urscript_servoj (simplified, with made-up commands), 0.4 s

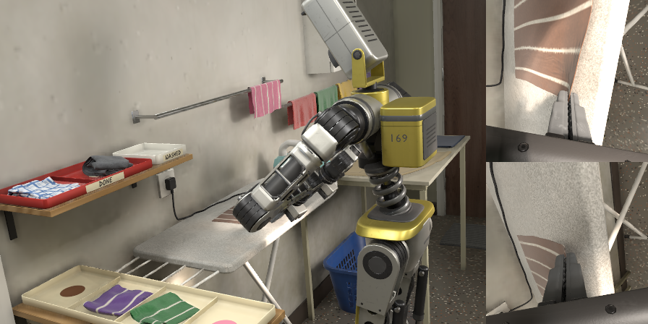R joints 42 54 -93 135 -9 -81 3, 366 -169 907, 75 1 -67, -67 -1 -75, 2. L joints 44 31 -94 127 -6 -89 -4, 365 47 908, 73 -12 -67, -66 12 -75, 2. Torso joints 490. Base. Camera -519 1482 1513, 55 -80 -24, -84 -54 -10
right: servoj([0.7395, 0.9471, -1.6290, 2.3632, -0.1521, -1.4147, 0.0488])
right: rq_move(251)
left: servoj([0.7600, 0.5493, -1.6348, 2.2246, -0.1128, -1.5547, -0.0754])
left: rq_move(251)
set_torso([0.490])
set_base([0.000, 0.000, 0.0000])

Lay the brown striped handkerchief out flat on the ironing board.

right: servoj([0.7290, 0.9521, -1.6352, 2.3665, -0.1661, -1.4141, 0.0547])
right: rq_move(255)
left: servoj([0.7474, 0.5530, -1.6419, 2.2313, -0.1288, -1.5599, -0.0661])
left: rq_move(245)
set_base([0.000, 0.000, -0.0002])
